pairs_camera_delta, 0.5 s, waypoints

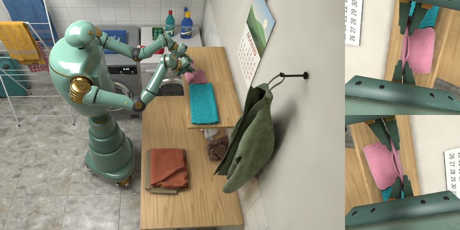R 120 -272 1589, 73 13 67, 63 -53 -57, 7. L 111 -340 1645, 76 54 36, -63 46 62, 5. Base. Camera 2450, 3 -60 -80

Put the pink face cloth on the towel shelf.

R: position x=+28 y=+17 z=+24 rotation rx=-0.8 ry=-8.3 rz=+6.1 grip=+1 | L: position x=+28 y=+16 z=+23 rotation rx=-0.6 ry=-8.7 rz=+6.7 grip=-2 | base forward=+0 left=+0 turn_left=+0.0
